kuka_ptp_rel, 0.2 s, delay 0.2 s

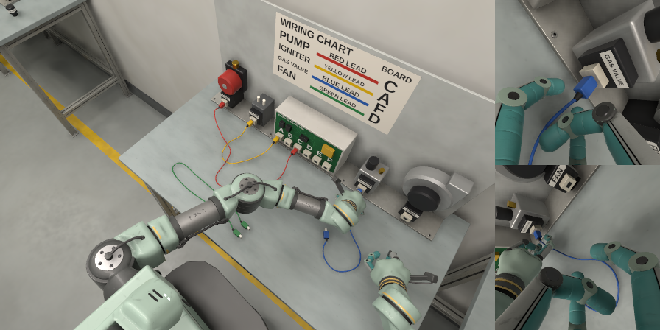R joints 53 51 -46 120 73 -87 -118, 585 -225 1008, 70 25 -67, -63 -22 -75, 36, tips 0 29 102, 22 12 146, -22 12 147. L joints 80 -5 -98 56 59 -79 -76, 730 -47 919, 74 10 -67, 67 2 74, 36, tips 0 -28 100, 22 -12 147, -22 -12 146. Torso joints 376. Base. Camera 155 -128 1896, 35 39 -85, 71 -71 -3

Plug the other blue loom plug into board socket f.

R: PTP_REL {A1 0.97, A2 -1.06, A3 -0.72, A4 0.80, A5 0.12, A6 -1.89, A7 2.15}
R: GRIP(36.6)
L: PTP_REL {A1 2.53, A2 2.84, A3 1.30, A4 11.67, A5 9.04, A6 -11.21, A7 10.19}
L: GRIP(35.6)
L: SET_thumb({thumb_x 0.0, thumb_y 0.0, thumb_z 1.0})
